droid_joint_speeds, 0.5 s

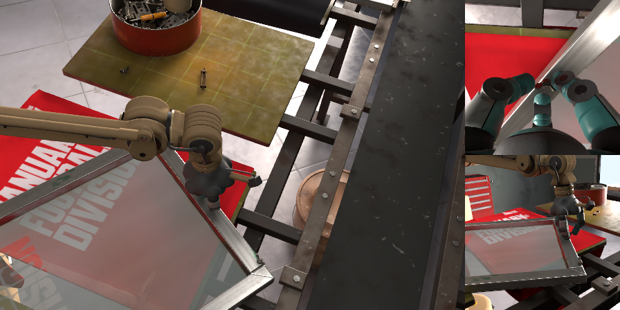R joints 24 81 97 0 84 139, 779 -326 54, 10 -4 -99, -95 -31 -8, 23, tips 0 -21 120, 20 12 123, -19 11 124. Torso joints 228. Camera 542 -850 1001, 27 52 -81, 92 -39 6

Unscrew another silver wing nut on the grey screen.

[0.00, -0.03, 0.03, 0.01, 0.00, 0.08, 1.00, 0.000, 0.013, -0.010, -0.022, -0.012, -0.010, 0.023, -0.013, -0.012, 0.000]
